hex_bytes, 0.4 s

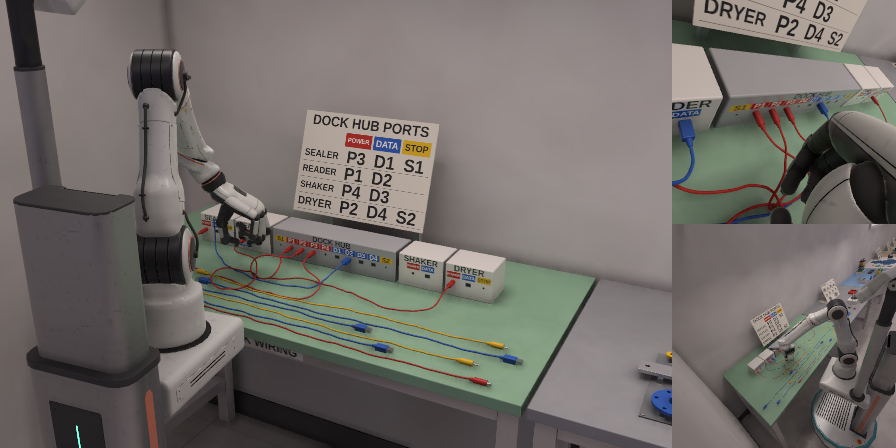R -255 748 1843, -8 100 0, 99 8 13, 6, tips 25 47 155, 26 86 157, 8 62 105, -14 57 94, -30 56 84. Base. Camera 831, 0 35 94, 100 1 0

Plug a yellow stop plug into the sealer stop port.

84460E85579F7BB44AF54800800800800800800800800800800800800800800800800800800
